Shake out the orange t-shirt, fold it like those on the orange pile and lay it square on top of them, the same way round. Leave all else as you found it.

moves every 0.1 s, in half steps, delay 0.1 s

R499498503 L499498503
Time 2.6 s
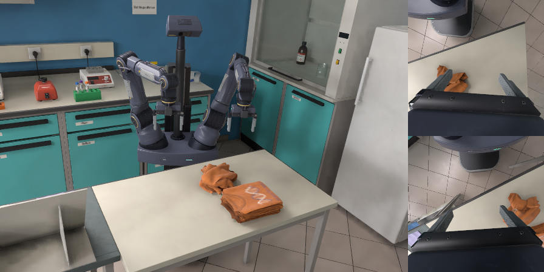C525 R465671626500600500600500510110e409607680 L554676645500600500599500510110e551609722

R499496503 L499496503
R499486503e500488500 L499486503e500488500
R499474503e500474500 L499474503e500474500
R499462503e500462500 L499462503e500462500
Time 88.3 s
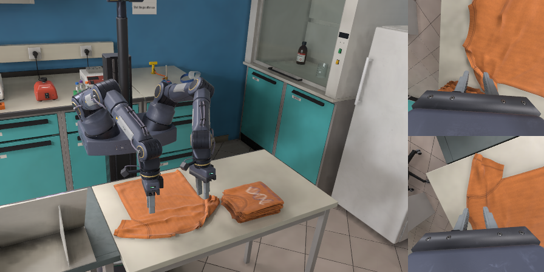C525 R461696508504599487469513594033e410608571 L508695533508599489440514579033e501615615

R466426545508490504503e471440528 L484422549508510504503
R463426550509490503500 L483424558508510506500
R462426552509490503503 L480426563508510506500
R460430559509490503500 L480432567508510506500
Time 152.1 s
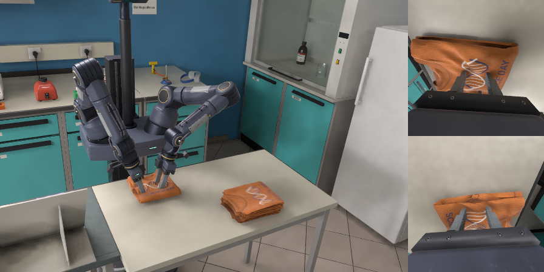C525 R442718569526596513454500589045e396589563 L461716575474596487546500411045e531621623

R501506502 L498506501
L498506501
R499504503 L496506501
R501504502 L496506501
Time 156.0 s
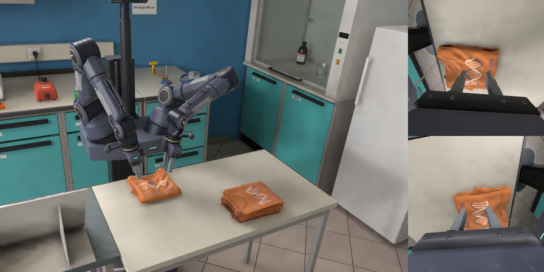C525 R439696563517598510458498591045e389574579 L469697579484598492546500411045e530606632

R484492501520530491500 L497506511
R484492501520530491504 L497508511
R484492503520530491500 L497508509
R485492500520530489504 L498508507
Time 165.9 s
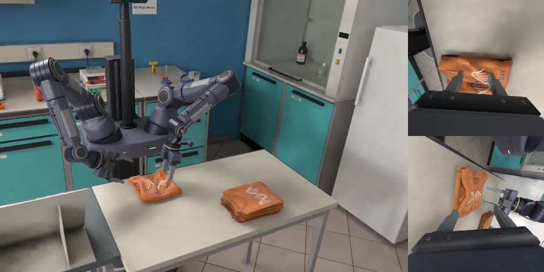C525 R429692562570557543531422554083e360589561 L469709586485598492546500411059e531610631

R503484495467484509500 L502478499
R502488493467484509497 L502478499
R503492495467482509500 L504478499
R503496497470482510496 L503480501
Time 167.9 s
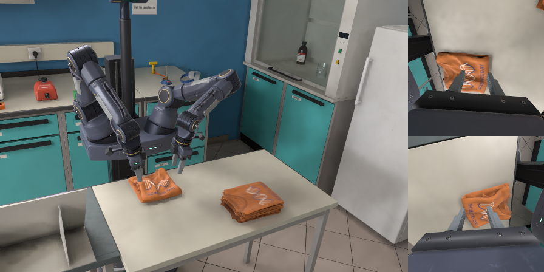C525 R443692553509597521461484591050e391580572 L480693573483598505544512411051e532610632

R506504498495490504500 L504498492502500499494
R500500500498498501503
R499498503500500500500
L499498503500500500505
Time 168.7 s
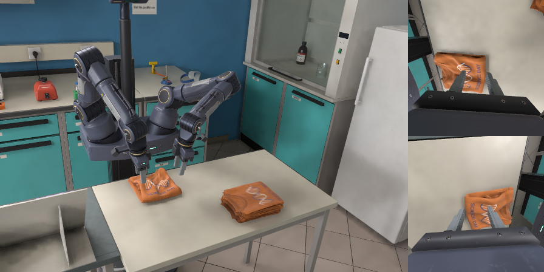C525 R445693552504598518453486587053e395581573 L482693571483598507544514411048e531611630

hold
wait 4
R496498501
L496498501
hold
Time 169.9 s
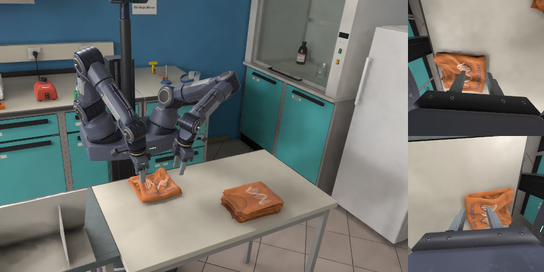C525 R445693552504598518453486587048e395580573 L482693571483598507544514411048e531611630

R512548492 L505546488
R515558489499500498496 L506554486499500498497
R515558493 L505556490e504538480
R513554496 L500554494
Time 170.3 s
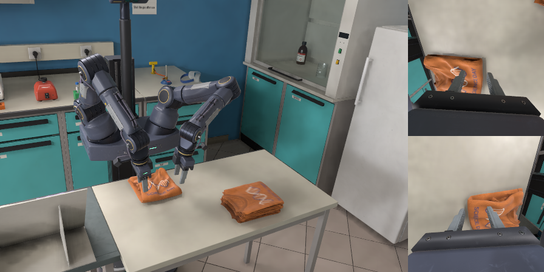C525 R447704550504598518453486587051e400586568 L483703568483598507544514411051e531616626

R510546497 L502548499
R504540499 L501540502
R500536500 L499534503
R500534500 L496532501
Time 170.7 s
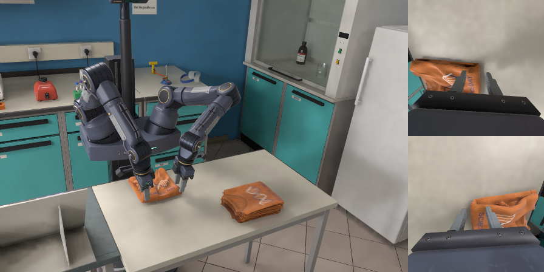C525 R449713549504598518453486587044e405593564 L483713568484598507544514411045e532622623

R500530500 L497530499
R500524500 L500524500
R498516501 L500516500
R498510501 L501510502
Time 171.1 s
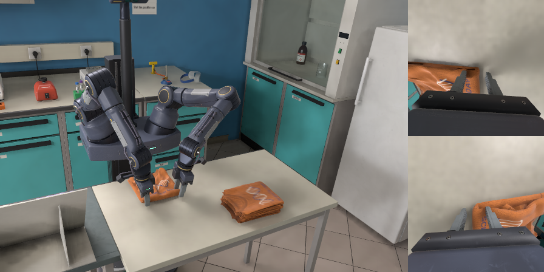C525 R449720549504598518453486587044e407597561 L483719567484598507544513411045e532626622

L501504502
hold
L498500501
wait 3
R499500503500500500494 L497500505500500500493
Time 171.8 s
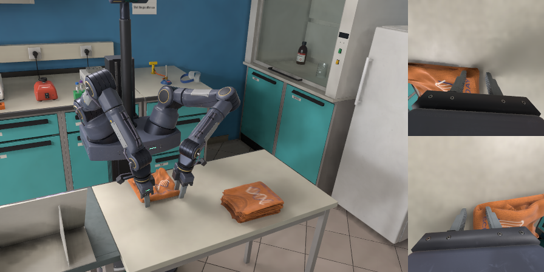C525 R449720549504598518453486587044e408598561 L483720567484598507544514411045e532627621

R497498503500500500487 L497500505500500500487
R497498505 L497500505
R497498505498500501481 L497498505500500500487
R497500505 L496500506
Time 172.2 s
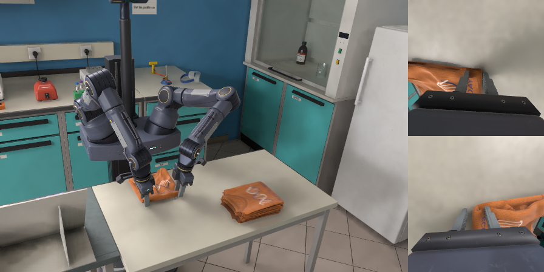C525 R449720550504598518453486587033e407598561 L483720568483598507544514411026e532626621

R497500505500500500490 L495500504498500501490
R497500505500500500490 L495500504500500500490
R496500506500500500494 L495500504500500500495
R496500506 L496500506
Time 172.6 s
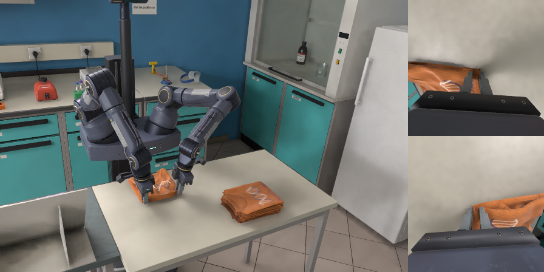C525 R449720551504598518453486587012e408598561 L482720569483598507544514411013e532626622

R496502506499500498495 L497500505500500500494
R496502506 L497500505500500500494e503506501
R496502506500500500500 L496502506e502508499
R496500506 L496502506e503504501
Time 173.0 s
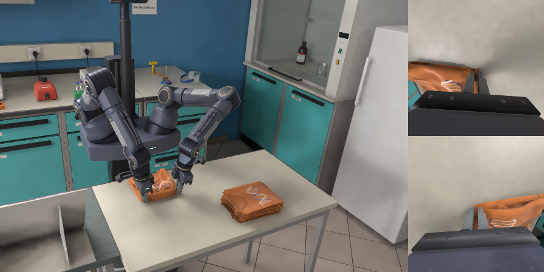C525 R448720551505598517453487587008e407597561 L482720569483598507544514411008e532626622

R496502506 L496500506e500500500
R496502506 L497500505e500502500
Le499502498
hold
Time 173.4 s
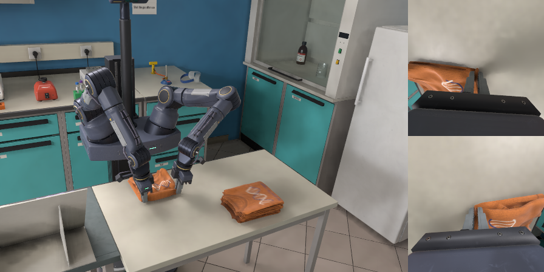C525 R448720552505598518453487587008e407597562 L482720570483598507544514411008e532626622

hold
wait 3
R497488503501500502500 L499488504
R496472506503500503500 L498472507503500501500
R495454510505500503500 L497454509504500501500
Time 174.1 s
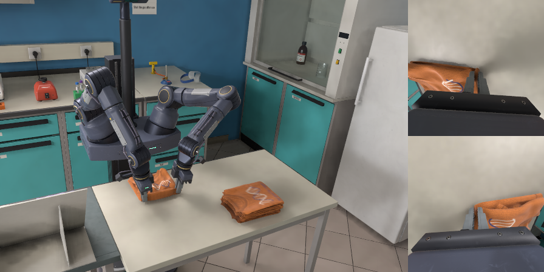C525 R448719552504598518453486587008e407596562 L482718570483598507544514411008e532626623

R495442512505500503500 L495442510505500503500
R497434509506498504500 L495436510506502504500e500478513
R498432507506498504500 L497436509508502504500e500480513
R497434503 L498436507504500501500e499472515
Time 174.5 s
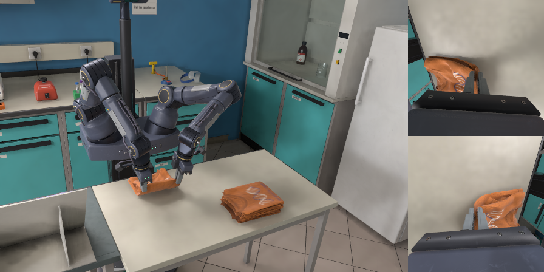C525 R447707554501598522453481586007e403590565 L481707572481598511543518412008e532620626

R494432502500498500500 L497434505499496498500e495464518
R496432501497496499500 L496430506497496499500
R498434501497496497500 L494430508497496499500
R497432499497498497500 L494432506495496497500
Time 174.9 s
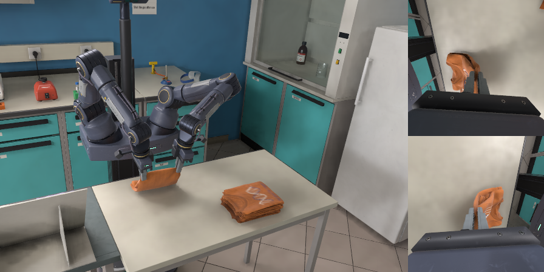C525 R447693554501598522451482585007e397583571 L481693573481598510545518413008e532613630

R495430497495498497500 L491434505495496497500
R496434499495496497500 L490436503497496497500
R496442499497494497500 L490440501497494499500e490472514
R497446497497488499500 L490448501496486499500e493474517
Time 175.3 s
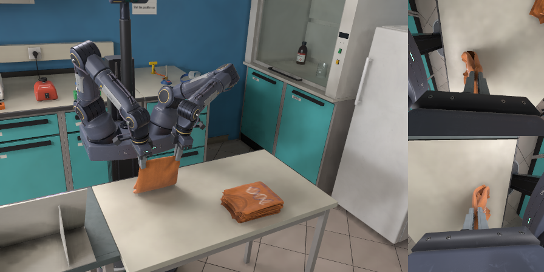C525 R446679554503598518449486585007e391577577 L479679574483598507548514413008e529603634

R498448492496480499500 L490452501496478499500e492472520
R500452485495476497500 L490454501495474497500e486468521
R501458479495474497500 L487458500496474499500
R503462472496472499500 L485460499496472499500
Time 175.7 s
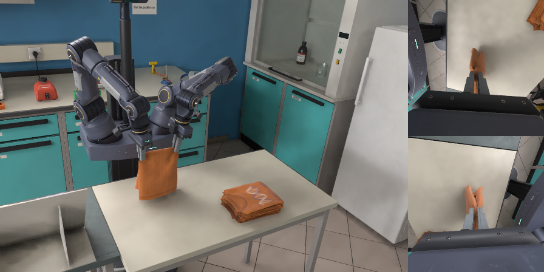C525 R446669551502599516437489577007e387574579 L477669574483599500561511422008e527597639

R507466470496474499500 L483464499496474499500
R509468468495474497500 L479466500495472497500
R510468467495474497500 L477468499495472497500
R512470471495474497500 L479470499494472500500
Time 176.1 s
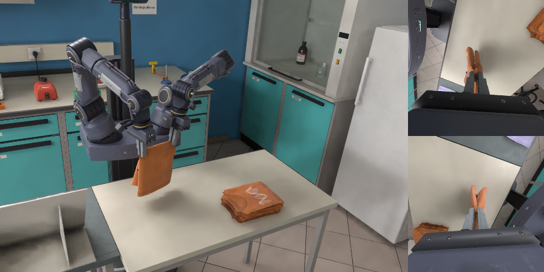C525 R448662544500599513424492564007e387575578 L474662573485599494576508435007e523590642

R514472470495474497500 L480472496494472500500
R513476475495474497500 L478476497496474499500
R512478479496474499500 L478478497497474497500
R510480480496472499500 L477478495497472497500e482484495
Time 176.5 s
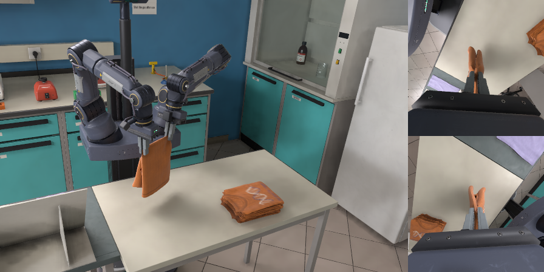C525 R451656538500600509413495549007e389576576 L469657572487598488587505451007e518585645

R509482482497472497500 L477478493497472499500
R509482482497472497500 L477480493497472499500
R511482482495474497500 L475482493497472499500
R512482484495474497500 L473484494497472497500
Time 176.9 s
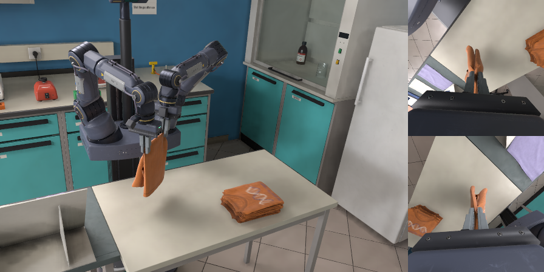C525 R453652533499600506404498528007e391578574 L464652571493598483596502472007e513581643

R510486486497472499500 L475486493497472497500
R510490484497472499500 L475488493497472497500
R510492486497474497500 L476490491497472499500
R510494491497480497500 L479494494497478499500
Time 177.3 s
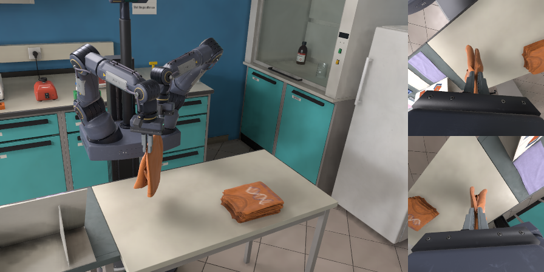C525 R455650530499600505401499511007e392579573 L459650569498598481599500489007e509578642

R506496494497484499500 L484496497497484499500
R503496497 L491496499
hold
L499498503
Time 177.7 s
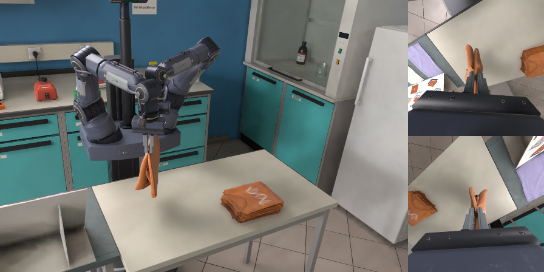C525 R457650529500600503400500502007e393580572 L457650568500598479600500499007e505577640

hold
hold
hold
hold
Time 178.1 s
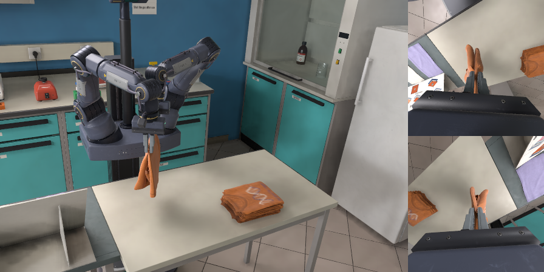C525 R457650529500600503400500502007e393580572 L457650568500598479600500499007e505577640

hold
hold
hold
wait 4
B503504505
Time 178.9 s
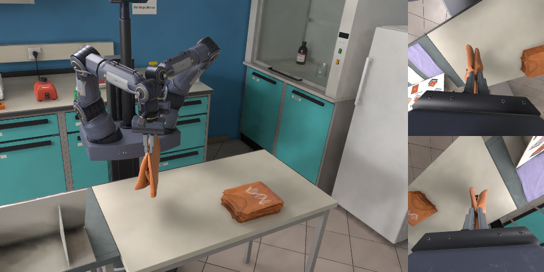C525 R457650529500600503400500502007e393580572 L457650568500598479600500499007e505577640

B509512513
B516522524
B523531533
B528539542
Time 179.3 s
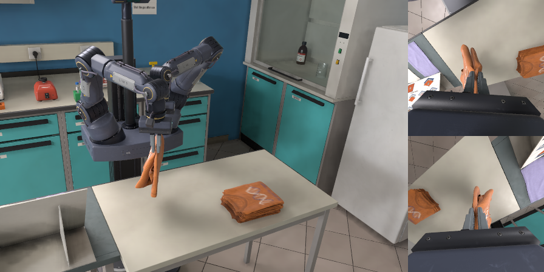C525 R466649529500600503400500498007e402581570 L465650569501598479600499502007e512577642

R503498503 B532546549
B536551556
B538554559
B539557562
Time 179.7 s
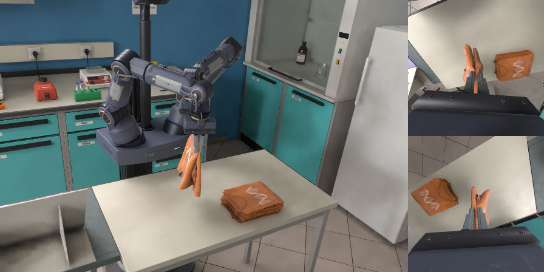C525 R507650535499600503401500485007e437581567 L500650574504598480599500516007e535577653

B538556561
B537553557
B535550554
B531544548
